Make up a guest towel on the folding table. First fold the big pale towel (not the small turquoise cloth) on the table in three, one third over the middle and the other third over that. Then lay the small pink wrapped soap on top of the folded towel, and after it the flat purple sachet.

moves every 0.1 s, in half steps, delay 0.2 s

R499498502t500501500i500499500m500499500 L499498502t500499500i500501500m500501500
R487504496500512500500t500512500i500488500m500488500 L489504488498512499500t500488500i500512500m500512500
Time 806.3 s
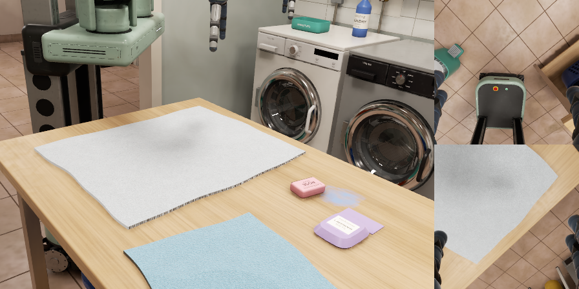C524 R504553524500600500508500600126t500425646i512574647m488574647e487500541 L567549641500600500492500400126t500575645i512426647m488426647e544495650

R467512486500528500500 L472514468499528498500i500512500m500512500
R439524473500550500500t500510499i500490499m500490499 L447526442497550495500t500489500i500511500m500511500
R415532464501570498500t500507499i500490499m500490499 L427538419497572491500t500493500i500511500m500511500
R398540456501586498500t500506500i500489500m500489500 L410544404495586490500t500494500i500511500m500511500
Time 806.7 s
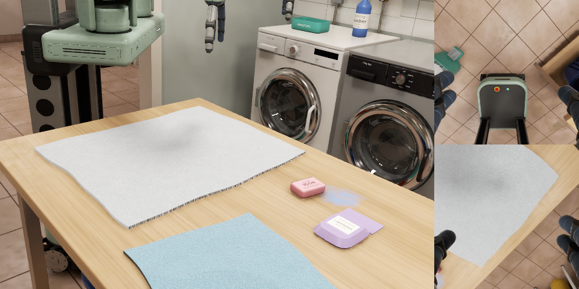C524 R500555522500600500520500598108t500437646i512561647m488561647e484501540 L563551637501600499480500402108t500563646i512438647m488438647e541497647

R389544451502592499500t500506500i500488500m500488500 L404548395495592490500t500495500i500511500m500511500
R386544450502596501500t500506500i500488500m500488500 L403550393495594490500t500494500i500511500m500511500
R386544450500596500500t500507500i500488500m500488500 L404550391495596490500t500493500i500511500m500511500
R386546450500596500500t500508500i500495500m500495500 L403550393492596491500t500492500i500510500m500510500
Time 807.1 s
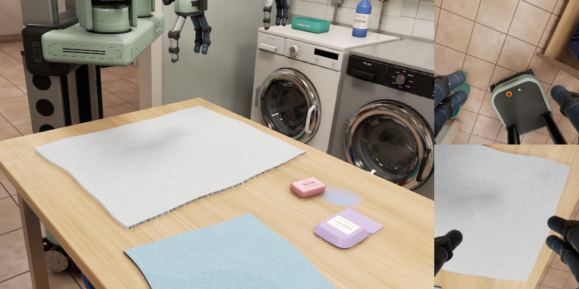C524 R483561515501600501563498578087t500444646i512548647m488548647e469507534 L549559621505600495437500422088t500556646i512451647m488451647e525504637

R387546453500596500500t500509500i500495500m500495500 L403550393492596491500t500491500i500505500m500505500
R386546450500596500500t500509500i500496500m500496500 L403550393490596493500t500491500i500504500m500504500
R387544453500596500500t500509500 L401552392489596495500t500491500
R387544451500596500500i500493500m500493500 L403550393489596496500t500499499i500504499m500504499
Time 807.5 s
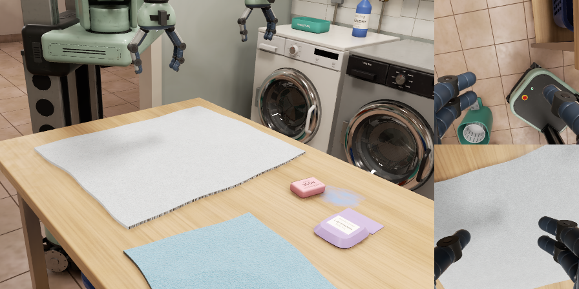C524 R465569506502600501594498535069t500454646i512541647m488541647e454513529 L534567603506599489406502465069t500546646i512460647m488460647e511511626

R387544453500596500500i500499500m500499500 L404550391488596498500t500487498i500513498m500513498
R386546450498596499500t500510499i500492499m500492499 L406550392488596498500t500495499i500504499m500504499
R384548450498596499500t500501500i500502500m500502500 L404552389487596500500t500499500i500497500m500497500
R384550450498592499500 L402556389487594500500i500493501m500493501
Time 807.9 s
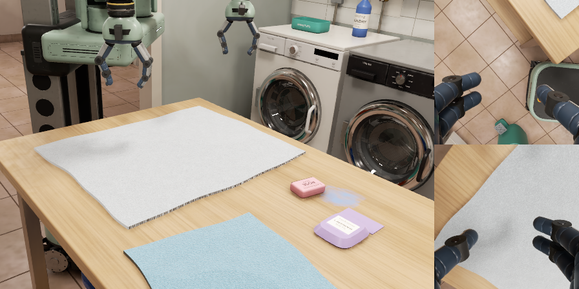C524 R447577498503600500599497483057t500462646i512536646m488536646e439519523 L518575585500598481401503517050t500536645i512469646m488469646e502519615

R384554450498588499500t500496500 L402560389487590500500
R387562453500576500500 L404568391489576501500
R391574454500560500500 L407578394491560501500
R403576460500540500500 L419578408494540500500
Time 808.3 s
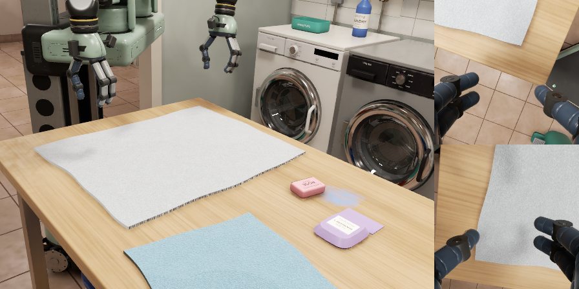C524 R429585490503600498579496439060t500461645i512538647m488538647e425526516 L503585567490597478421505561061t500539645i512462647m488462647e494527601

R422568468 L434570428
R448548480 L456550453
R472528489 L476528476
hold
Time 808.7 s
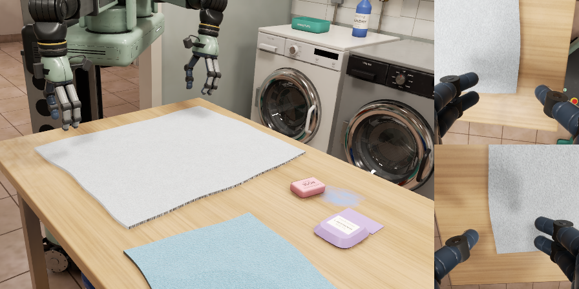C524 R415597484503600498567496426060t500461645i512538647m488538647e414535511 L491596554486597478433507574061t500540645i512462647m488462647e487537590

hold
hold
hold
hold
hold
